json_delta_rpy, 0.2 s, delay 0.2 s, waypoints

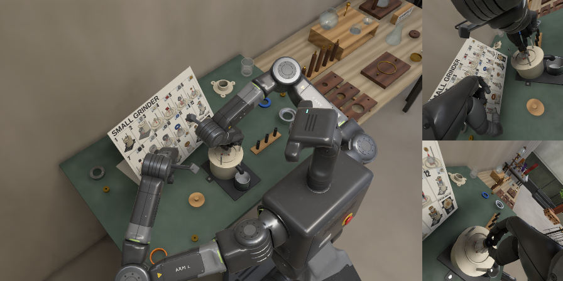R 382 2 969, 0 0 -100, 13 -99 0, 8, tips 10 36 122, 24 64 125, 6 55 122, -10 43 56, -22 42 51. L 408 223 1003, 0 0 -100, -71 71 0, 30, tips 16 -16 107, 16 -78 108, 6 -44 74, -10 -40 66, -21 -39 60. Base. Camera -160 529 2078, 44 -37 -82, -65 -76 -1

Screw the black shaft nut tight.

{"right": {"position": {"x": 4.3, "y": 0.6, "z": 0.7}, "rotation": {"roll": 0.3, "pitch": -0.3, "yaw": -0.3}, "grip": 0.11, "thumb": {"thumb_x": -0.1, "thumb_y": -1.1, "thumb_z": 0.0}, "index": {"index_x": 0.0, "index_y": 1.0, "index_z": 0.0}, "middle": {"middle_x": -0.3, "middle_y": 1.9, "middle_z": 0.0}, "ring": {"ring_x": -0.1, "ring_y": 0.3, "ring_z": -0.1}, "little": {"little_x": 0.7, "little_y": -0.7, "little_z": 0.4}}, "left": {"position": {"x": 1.3, "y": 0.0, "z": -0.4}, "rotation": {"roll": 0.2, "pitch": 0.1, "yaw": 0.5}, "grip": 0.32, "thumb": {"thumb_x": 0.4, "thumb_y": 0.4, "thumb_z": 0.0}, "index": {"index_x": -0.2, "index_y": 0.0, "index_z": -0.1}, "middle": {"middle_x": 0.0, "middle_y": 0.0, "middle_z": -0.1}, "ring": {"ring_x": -0.1, "ring_y": 0.0, "ring_z": -0.1}, "little": {"little_x": -0.8, "little_y": -1.0, "little_z": -1.0}}, "base": {"forward": -0.1, "left": -0.1, "turn_left": 0.0}}
